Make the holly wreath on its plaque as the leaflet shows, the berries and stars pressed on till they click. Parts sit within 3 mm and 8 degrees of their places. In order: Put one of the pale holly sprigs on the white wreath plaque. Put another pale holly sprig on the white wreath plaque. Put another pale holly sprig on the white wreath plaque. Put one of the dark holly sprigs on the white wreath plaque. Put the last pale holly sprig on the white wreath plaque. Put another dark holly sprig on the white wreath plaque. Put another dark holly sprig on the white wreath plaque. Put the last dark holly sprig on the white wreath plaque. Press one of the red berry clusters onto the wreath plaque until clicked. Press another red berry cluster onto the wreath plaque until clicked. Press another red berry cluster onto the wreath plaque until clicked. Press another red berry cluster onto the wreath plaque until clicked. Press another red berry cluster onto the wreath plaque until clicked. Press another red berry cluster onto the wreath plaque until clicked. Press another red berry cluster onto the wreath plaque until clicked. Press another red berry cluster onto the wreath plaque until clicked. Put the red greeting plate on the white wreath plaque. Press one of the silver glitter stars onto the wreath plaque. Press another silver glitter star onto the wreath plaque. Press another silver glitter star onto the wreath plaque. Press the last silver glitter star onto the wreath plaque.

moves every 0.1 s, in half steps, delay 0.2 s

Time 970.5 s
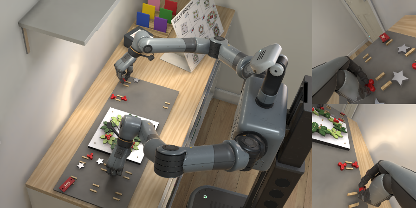C548 R489859614500600501414500449000t516536623i524557625m506545564r487542557e597814633 L485863487501600501537499593000t517465624i524444625m506455564r486457557e530775440

R542518445519500520500 Lt502492498
R534520456514498513500e540500513 Lm500500499
R517514476506498508500 Li499507497
R505508493
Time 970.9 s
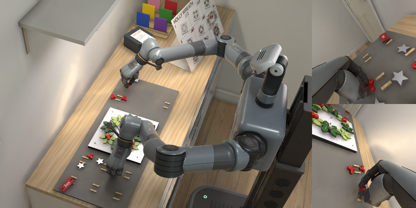C548 R495862607489599512414497449000t516536623i524557625m506545564r487542557e606815636 L485863487501600501537499593000t517465624i524444625m506455564r486457557e530776440

R502504499500500500500
hold
hold
R500500500
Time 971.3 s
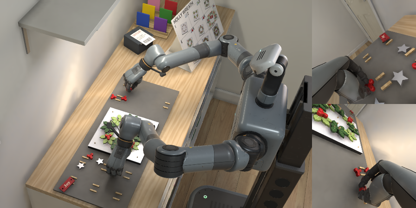C548 R497864604486598515414496448000t516536623i524557625m506545564r487542557e609815637 L485863487501600501537499593000t517465623i524444625m506455563r486457557e530776440

R502504504
R502508504
R501508502
R500508500
R502506499
